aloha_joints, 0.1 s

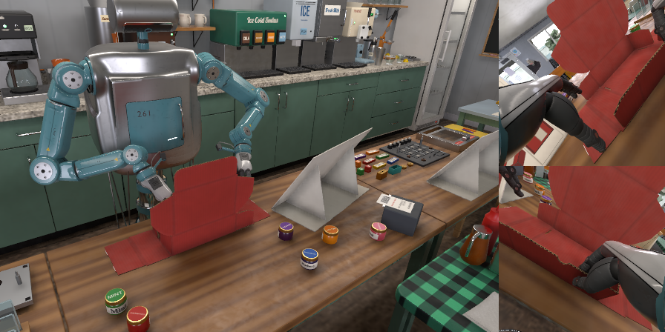R joints 10 27 -56 127 -8 -75 66, 332 -42 48, 1 26 -97, 100 4 2, 0, tips 15 39 124, 20 50 125, 4 51 124. L joints -9 60 -30 132 -1 -38 56, 362 217 74, 24 -18 -95, -92 27 -28, 96, tips 15 12 123, 22 -106 124, 4 -106 125. Torso joints 339. Base. Camera 1282 -382 706, -74 51 -44, 55 83 4
[-0.156, 1.042, -0.520, 2.300, -0.015, -0.656, 0.986, 1.00, 0.015, 0.012, 0.123, 0.022, -0.106, 0.124, 0.004, -0.106, 0.125, 0.182, 0.463, -0.975, 2.210, -0.139, -1.312, 1.145, 0.00, 0.015, 0.039, 0.124, 0.020, 0.050, 0.125, 0.004, 0.051, 0.124, 0.339, 0.000, 0.000, 0.000]

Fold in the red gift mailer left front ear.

[-0.236, 1.016, -0.507, 2.306, -0.157, -0.536, 0.956, 1.00, 0.015, 0.012, 0.123, 0.021, -0.106, 0.125, 0.004, -0.106, 0.125, 0.180, 0.461, -0.978, 2.197, -0.140, -1.305, 1.146, 0.00, 0.017, 0.066, 0.112, 0.019, 0.032, 0.116, 0.004, 0.044, 0.121, 0.339, 0.000, 0.000, 0.000]
